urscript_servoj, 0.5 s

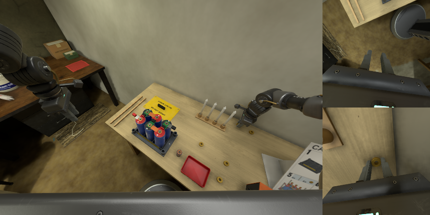R joints 84 55 -120 72 -52 2 -124, 526 -558 21, 8 -6 -99, 81 -58 10, 28. L joints 133 55 -124 129 -77 20 89, 405 369 303, 0 0 -100, -94 -35 0, 27. Torso joints 805. Base. Camera 128 -1 677, 65 -1 -76, -1 -100 0
servoj([1.4735, 0.9664, -2.0998, 1.2505, -0.9114, 0.0428, -2.1722]) # right
rq_move(191) # right
servoj([2.3268, 0.9529, -2.1689, 2.2487, -1.3518, 0.3521, 1.5605]) # left
rq_move(192) # left
set_torso([0.805])
set_base([0.000, 0.000, 0.0000])

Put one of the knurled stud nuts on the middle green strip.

servoj([1.5439, 1.0142, -2.0913, 1.3739, -0.9761, 0.0002, -2.1523]) # right
rq_move(255) # right
servoj([2.3290, 0.9561, -2.1690, 2.2521, -1.3528, 0.3519, 1.5609]) # left
set_base([0.000, 0.000, 0.0003])
